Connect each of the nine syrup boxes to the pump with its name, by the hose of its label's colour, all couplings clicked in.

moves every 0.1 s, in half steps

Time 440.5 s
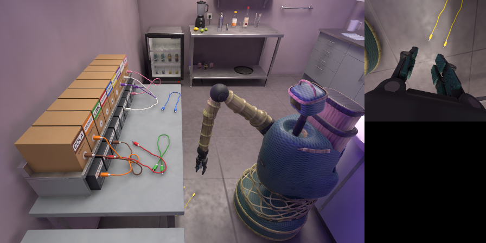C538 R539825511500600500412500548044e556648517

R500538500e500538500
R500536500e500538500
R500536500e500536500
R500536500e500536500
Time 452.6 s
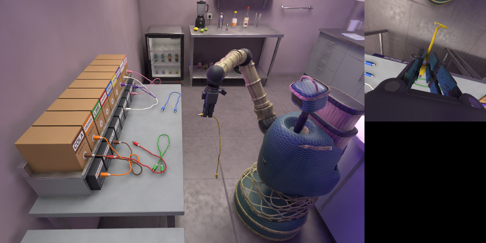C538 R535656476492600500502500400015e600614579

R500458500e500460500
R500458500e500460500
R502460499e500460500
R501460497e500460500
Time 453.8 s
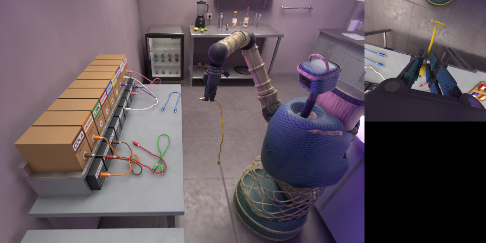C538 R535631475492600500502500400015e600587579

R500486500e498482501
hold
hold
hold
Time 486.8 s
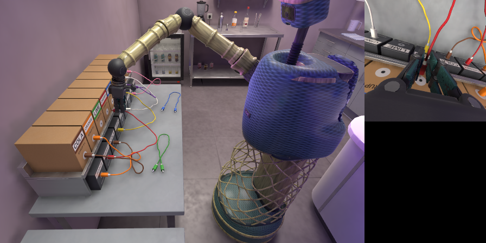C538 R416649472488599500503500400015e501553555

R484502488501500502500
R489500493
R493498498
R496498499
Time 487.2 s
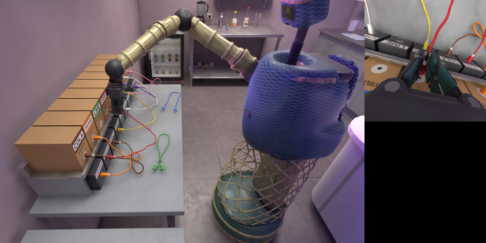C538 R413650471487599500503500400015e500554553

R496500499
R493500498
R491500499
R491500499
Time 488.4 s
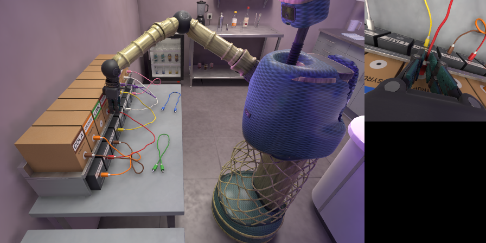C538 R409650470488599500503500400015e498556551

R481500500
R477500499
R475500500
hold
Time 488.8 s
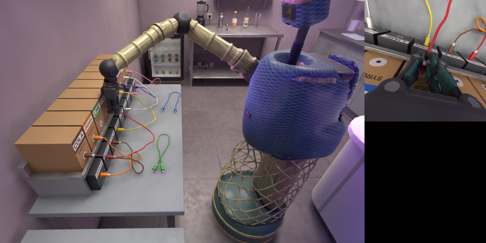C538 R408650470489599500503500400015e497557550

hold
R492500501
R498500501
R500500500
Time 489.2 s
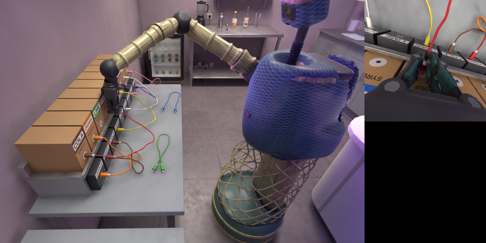C538 R408650470488599500503500400015e498557550

R500500500
hold
hold
R500500500500500500513
hold
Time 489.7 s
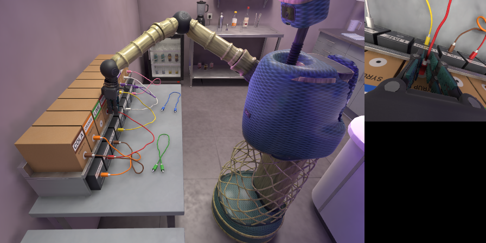C538 R408650471488599500503500400024e498557550

hold
hold
hold
hold
R517468495
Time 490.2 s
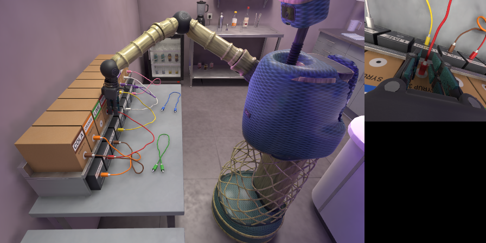C538 R408650471488599500503500400028e498557551

R538442488500498500516e523466514
R571446467500488500500e526464517
R596472446500474500500e525466511
R605492435501460497500e519474507
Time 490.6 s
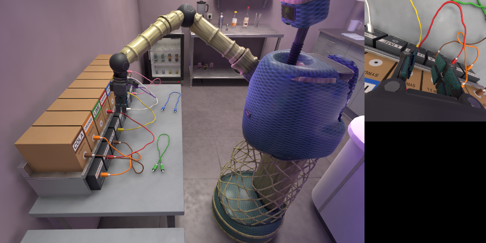C538 R425640462487599498517500401044e503549553

R607498434501452496500e512486505
R604500438501446496500e505494503
R600500439501444497500e502498499
R598502439501444497500e498500494
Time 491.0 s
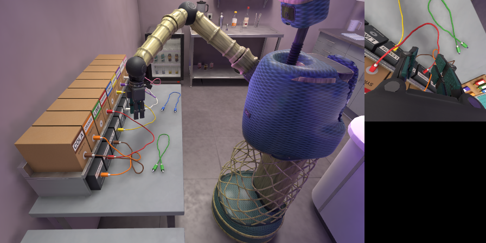C538 R447640448490599495554501416044e505546554

R596504440501444496500e494502489
R594502441501444496500e493504483
R595504442501444497500e491506480
R593506441503444497500e489508472
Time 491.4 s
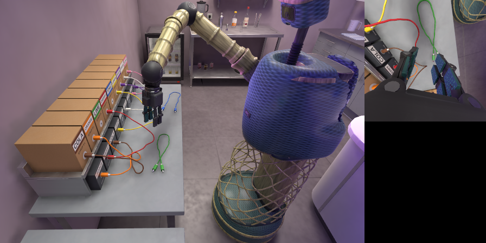C538 R468641436495600493584501446044e505546550

R588514440503446497500e485512465
R573540439501446497500e473526456
R553568443501444497500e463542449
R519592454501444497500e455564449
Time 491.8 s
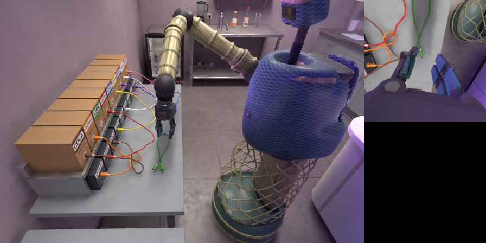C538 R482651423499600494599500486044e499551541

R491608465502446499500e453578456
R473608475502450499500e456580461
R469598481500458500500e462574468
R472582484500474500500e471562476
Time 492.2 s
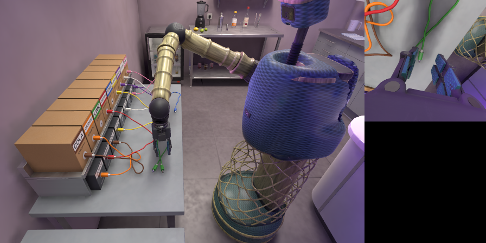C538 R477674418502600495598499520044e490567532

R478564490501488502500e481544481
R488536495499496503500e493520490
hold
R500498500
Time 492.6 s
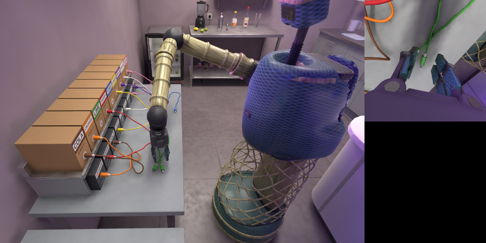C538 R475680417501600495597500523044e487573529

R500498500500500500500
hold
R499504498502500499478
R503516495507500502500
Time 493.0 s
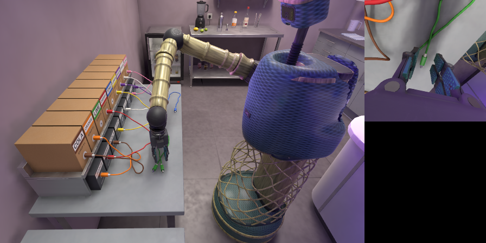C538 R475681417501600496597500524027e487573528

R505532490514502504500
R505542490518502505500
R505544490518500505500e498512442
R501536496
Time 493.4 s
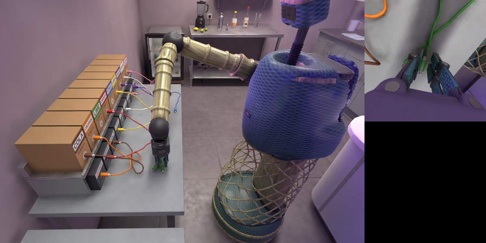C538 R476690414498600509597500523022e487574516

R497526499503500501500
R501512502
R504504501500500500478
R502502499
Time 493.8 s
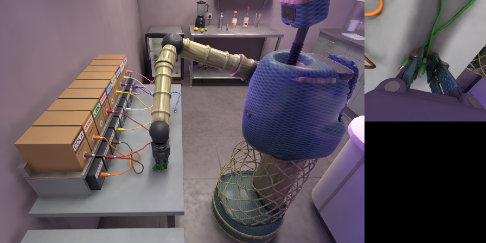C538 R476692415498600509597500523020e487576515

R497502499
hold
hold
hold
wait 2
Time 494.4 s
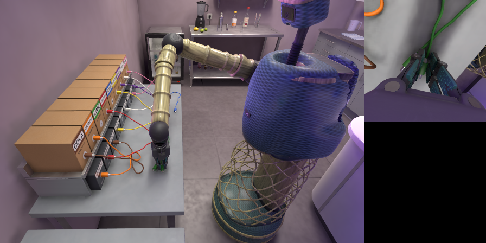C538 R475692415498600509597500523014e486576514

R500466500500502500500
R499426503500506500500e512462519
R498396513500520500500e519446534
R495386525500532500500e526436542
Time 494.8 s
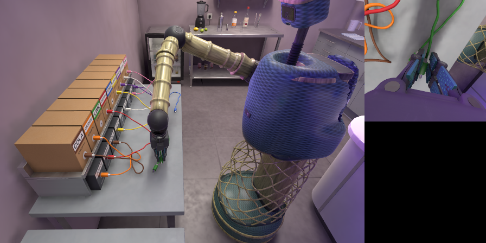C538 R475675417499600509599500512014e489568519

R491382532500538500500e530434547
R489382539502542499500e531436551
R490384547501544497500e534436554
R488390556499544498500e538440559
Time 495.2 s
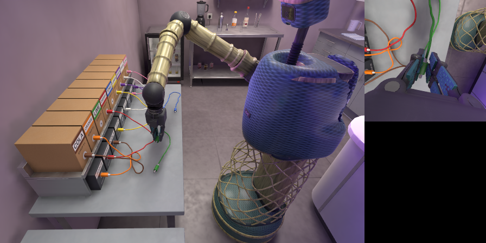C538 R472650426501600508598500481014e496554530

R487402571500546500500e539446571
R488416588502548499500e541454582
R488434602501548497500e542462592
R488450613501548497500e544472597
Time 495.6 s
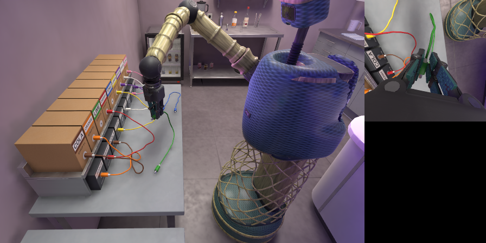C538 R470633446504600507585500447014e506543548

R488464619502548499500e546480599
R491476623502550499500e547486601
R491486624502550499500e549492600
R489490625502548499500e549498596
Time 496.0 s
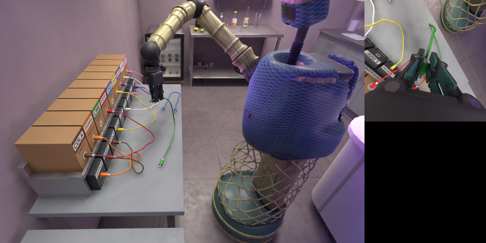C538 R468628473507600505560500420014e516540571

R491494624501546497500e551504595
R491494624502546499500e552508592
R491494624502546499500e556512589
R491492623502544499500e556516585
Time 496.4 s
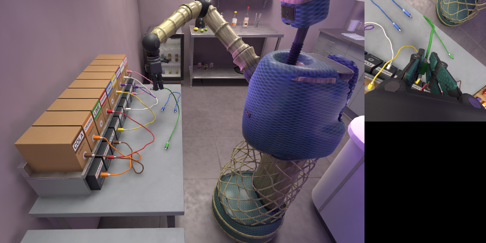C538 R466627497508600502533499406014e528542592

R491494616502538499500e554520577
R492496606502534499500e548520566
R494496586502528499500e540518552
R495496564502520499500e529514539
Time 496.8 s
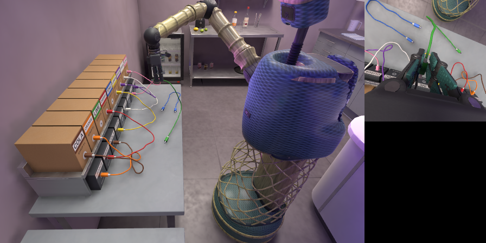C538 R465626521509600500506499400014e539547608

R497498537502510499500
hold
hold
hold
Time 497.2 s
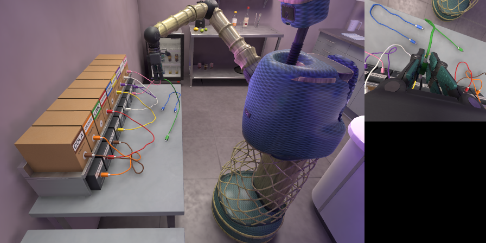C538 R464625524509600500503500400014e541548610

hold
hold
hold
hold
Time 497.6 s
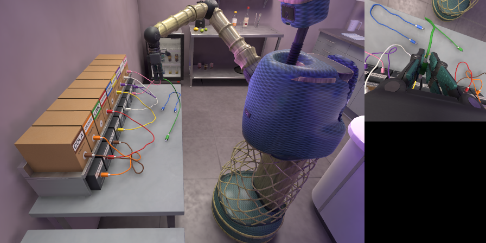C538 R464625524509600500503500400014e541548610

hold
hold
hold
hold
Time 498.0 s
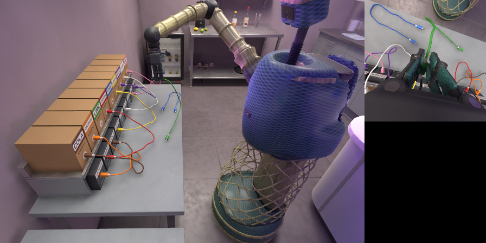C538 R464625524509600500503500400014e541548610

R472512479
R440528456
R415540439502502499500e423498424
R407546433e417510417
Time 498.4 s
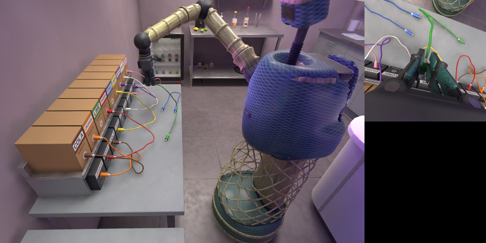C538 R450632514510599501503501400014e531547599

R408556435e417518417
R412568442e421528422
R424588451e429538434
R435604462e436548445
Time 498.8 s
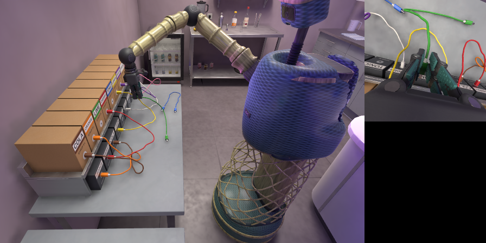C538 R432649503510599501502501400014e513553582

R452614475e446554461
R466616486e455554472
R475604493e464548480
R482588495e472542484
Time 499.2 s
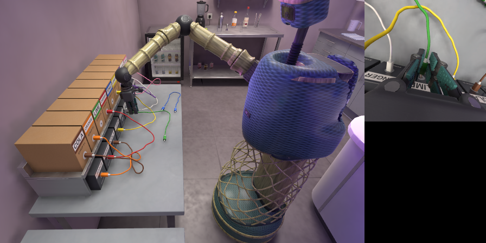C538 R425673500510600501503500400014e501565574

R486568496e479534488
R491548499e485526492
R496524499
hold
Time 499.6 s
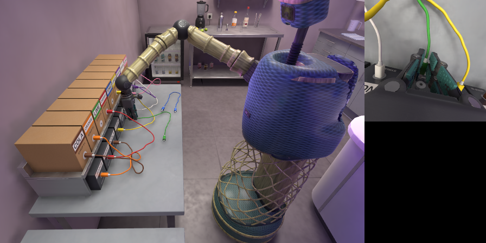C538 R423682499509600500503500400014e498571572

hold
hold
R494500495
R487500492
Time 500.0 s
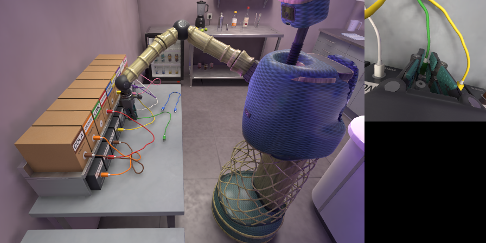C538 R422682499509600500503500400014e498571571

R484500488
R484500490
R488498495
R493498498
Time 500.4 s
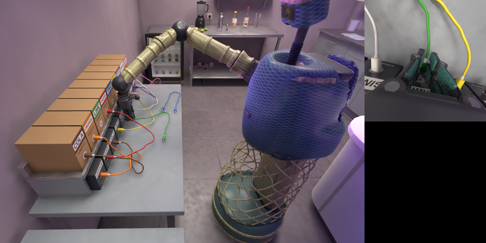C538 R419682497509600501502500400014e496572568

R496498499
R496500499
R493500498
R493498498
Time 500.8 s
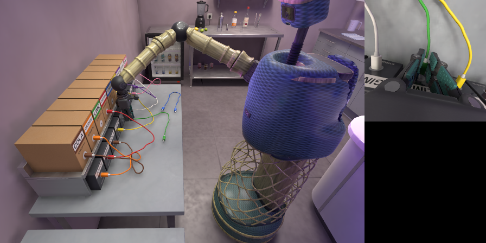C538 R418682497509600500503500400014e495572567

R493498498
R492500501
R494498500
hold
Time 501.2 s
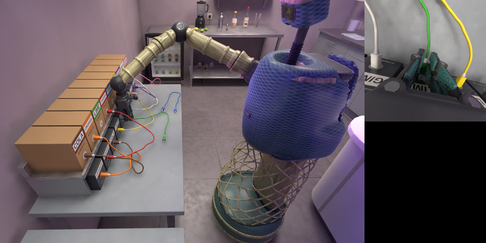C538 R417682497510600501503500400014e495573567

hold
R489498499
R483498499
R479498500
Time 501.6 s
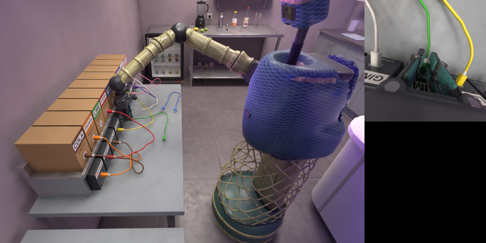C538 R415682497510599501503500400014e494573566

R479498500
R475498500499500504500
R475498500e496510499
Re499506503
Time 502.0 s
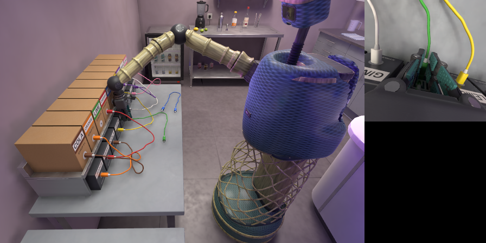C538 R414682497512599501503500400014e493575565

hold
R490500501
R498500501
R501498502
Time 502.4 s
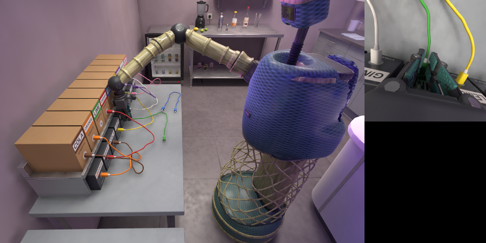C538 R414682497510600500503500400014e494574565

R500498500
hold
hold
hold
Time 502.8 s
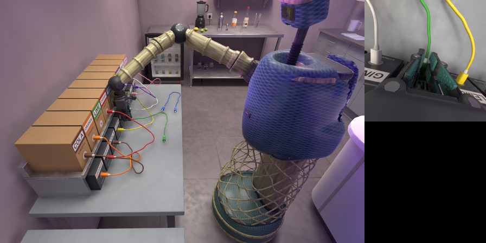C538 R414682497510600500503500400014e494574566

R500498500501500502513
hold
hold
hold
hold
